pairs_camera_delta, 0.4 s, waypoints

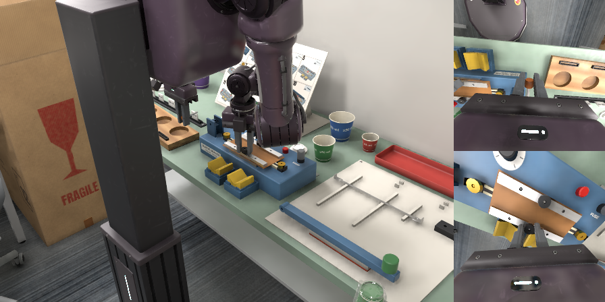R 51 -7 1330, 6 85 52, 94 13 -31, 21. L -131 -94 1414, 6 85 52, -64 -37 68, 17. Base. Camera 779, -6 -85 -52

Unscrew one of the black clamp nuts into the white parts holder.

R: position x=+0 y=+0 z=-1 rotation rx=-2.8 ry=-40.7 rz=-24.9 grip=-21 | L: position x=+0 y=+0 z=+0 rotation rx=+0.1 ry=+0.0 rz=+0.0 grip=-17
